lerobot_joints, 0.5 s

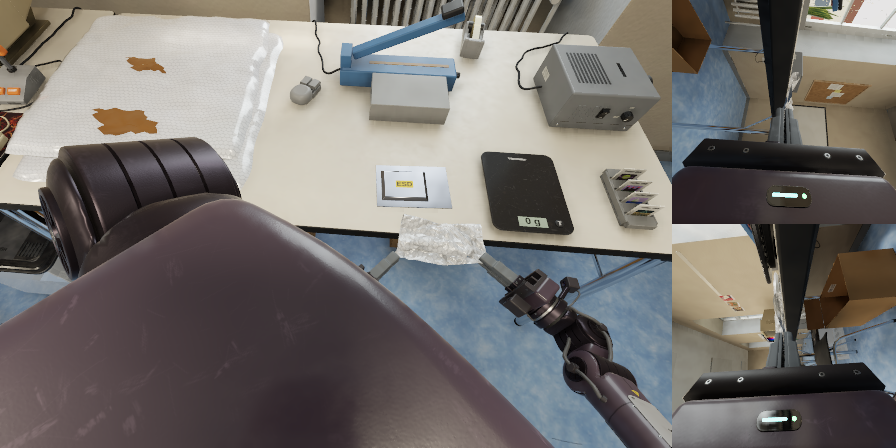R joints 50 21 -104 52 22 60 -26, 499 55 742, -4 100 0, 0 0 -100, 2. L joints -28 30 -50 99 64 19 -65, 357 183 735, 100 5 0, 0 0 100, 1. Torso joints 662. Camera 96 51 1356, 32 38 -87, 77 -64 0
{"right_j1.pos": 50.0, "right_j2.pos": 21.1, "right_j3.pos": -103.8, "right_j4.pos": 51.6, "right_j5.pos": 22.4, "right_j6.pos": 59.6, "right_j7.pos": -26.0, "right_grip.pos": 1, "left_j1.pos": -28.2, "left_j2.pos": 29.5, "left_j3.pos": -49.7, "left_j4.pos": 99.4, "left_j5.pos": 64.0, "left_j6.pos": 18.6, "left_j7.pos": -65.2, "left_grip.pos": 1, "t1.pos": 662.2}

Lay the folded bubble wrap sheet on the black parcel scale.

{"right_j1.pos": 50.0, "right_j2.pos": 21.1, "right_j3.pos": -103.8, "right_j4.pos": 51.6, "right_j5.pos": 22.4, "right_j6.pos": 59.6, "right_j7.pos": -26.0, "right_grip.pos": 0, "left_j1.pos": -29.8, "left_j2.pos": 33.5, "left_j3.pos": -49.9, "left_j4.pos": 107.8, "left_j5.pos": 62.4, "left_j6.pos": 11.6, "left_j7.pos": -69.6, "left_grip.pos": 1, "t1.pos": 662.2}
